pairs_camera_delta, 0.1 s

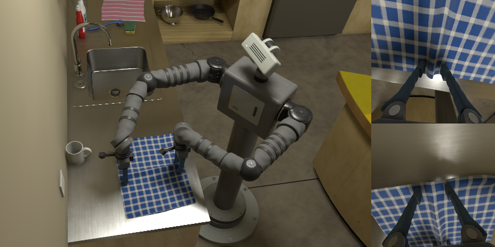R -293 241 1824, -9 66 75, -27 -74 62, 66. L -34 206 1885, -8 66 75, -26 -74 62, 42. Camera 1567, 8 -66 -75

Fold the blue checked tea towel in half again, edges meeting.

R: position x=+0 y=+1 z=+1 rotation rx=+0.0 ry=+0.0 rz=-0.1 | L: position x=+0 y=+3 z=+3 rotation rx=+0.0 ry=+0.1 rz=+0.0 grip=-1
